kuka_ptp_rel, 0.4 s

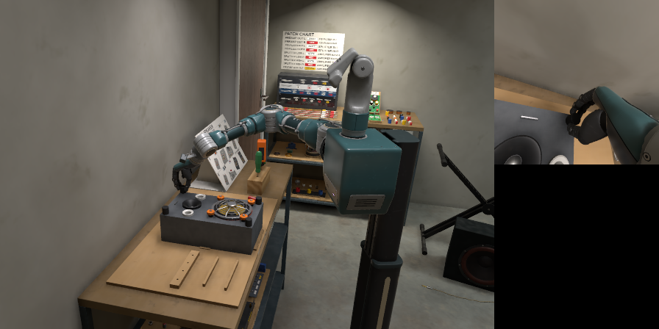R joints 89 65 -100 100 50 -71 82, 585 -362 150, 0 0 -100, 79 -62 0, 16, tips 16 30 124, 24 61 125, 6 61 125, -10 43 56, -22 42 50. Torso joints 760. Base. Camera 469 1100 836, -9 -92 -37, -100 8 2

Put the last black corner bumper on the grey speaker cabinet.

PTP_REL {A1 -1.15, A2 -0.33, A3 -0.21, A4 -0.66, A5 -0.78, A6 1.04, A7 0.58}
GRIP(0.8)
